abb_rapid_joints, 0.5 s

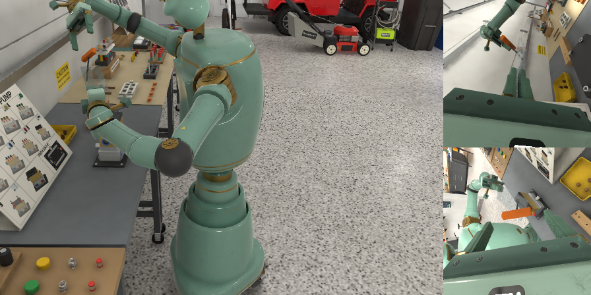R joints 113 55 -73 88 -75 107 -25, 477 -195 1227, -9 76 -65, 58 -49 -65, 101. L joints 76 61 -77 122 -2 26 -24, 443 59 1119, 15 -98 12, 2 -11 -99, 5. Torso joints 289. Base. Camera 345 1269 1567, -24 -84 -49, -97 25 4
T_ROB_R: MoveAbsJ [113.0,54.5,-73.4,87.8,-74.6,106.8,-25.3], vmax, fine, tool0;
T_ROB_R: g_MoveTo 101.4;
T_ROB_L: MoveAbsJ [76.1,60.5,-76.9,121.9,-1.8,26.0,-23.7], vmax, fine, tool0;
T_ROB_L: g_MoveTo 4.7;
Set_torso [288.7];
Set_base [0.0,0.0,0.0];

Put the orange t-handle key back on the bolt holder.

T_ROB_L: MoveAbsJ [75.6,60.4,-76.5,121.8,-1.5,26.2,-24.1], vmax, fine, tool0;
T_ROB_L: g_MoveTo 0.0;
Set_base [3.2,0.0,0.0];
